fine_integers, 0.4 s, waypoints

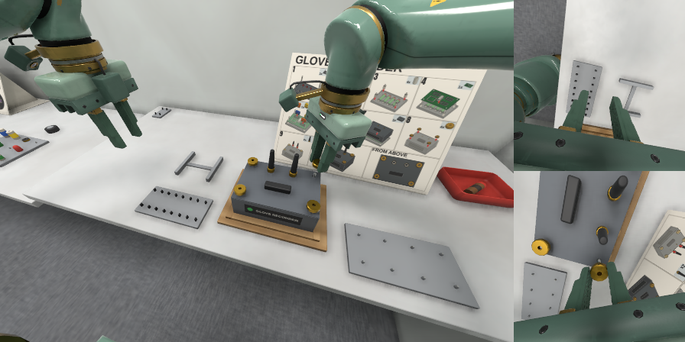R 536 -32 941, 0 0 -100, 86 50 0, 23. L 449 352 992, 0 0 -100, 100 0 0, 32. Base. Camera 237 22 1183, 68 19 -70, 27 -96 0
53615,-3188,94092,-15662,-27233,-37,2332,44905,35240,99180,-22174,-22249,38,3221,0,0,0

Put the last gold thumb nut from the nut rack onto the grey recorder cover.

53549,-3214,93845,-15646,-27211,-59,1906,44886,35225,99192,-22173,-22251,39,3221,21,-17,3
